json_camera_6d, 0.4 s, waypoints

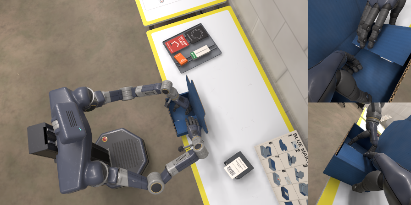R 226 183 1508, 7 15 99, -19 -97 16, 91, tips 13 26 127, 24 128 112, 2 136 116, -15 129 111, -33 115 95. L 184 64 1587, 2 58 81, -97 -19 16, 63, tips 14 4 124, 21 -74 125, 5 -74 125, -13 -75 122, -27 -76 109. Base. Camera 2353, -10 -33 -94
{"right": {"position": [0.226, 0.183, 1.508], "rotation": [-0.978, 0.203, 0.038, -0.194, -0.967, 0.164], "gripper": 0.091, "thumb": [0.013, 0.026, 0.127], "index": [0.024, 0.128, 0.112], "middle": [0.002, 0.136, 0.116], "ring": [-0.015, 0.129, 0.111], "little": [-0.033, 0.115, 0.095]}, "left": {"position": [0.184, 0.064, 1.587], "rotation": [-0.250, 0.789, -0.561, -0.968, -0.193, 0.160], "gripper": 0.063, "thumb": [0.014, 0.004, 0.124], "index": [0.021, -0.074, 0.125], "middle": [0.005, -0.074, 0.125], "ring": [-0.013, -0.075, 0.122], "little": [-0.027, -0.076, 0.109]}, "base": [0.000, 0.000, 0.000]}

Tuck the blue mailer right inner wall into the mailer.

{"right": {"position": [0.228, 0.184, 1.514], "rotation": [-0.978, 0.207, 0.039, -0.182, -0.924, 0.338], "gripper": 0.088, "thumb": [0.013, 0.026, 0.127], "index": [0.024, 0.128, 0.112], "middle": [0.007, 0.127, 0.121], "ring": [-0.015, 0.129, 0.112], "little": [-0.034, 0.115, 0.094]}, "left": {"position": [0.182, 0.066, 1.600], "rotation": [-0.234, 0.784, -0.575, -0.972, -0.201, 0.121], "gripper": 0.063, "thumb": [0.014, 0.003, 0.125], "index": [0.020, -0.074, 0.125], "middle": [0.004, -0.074, 0.126], "ring": [-0.016, -0.076, 0.124], "little": [-0.028, -0.076, 0.109]}, "base": [0.000, 0.000, 0.000]}
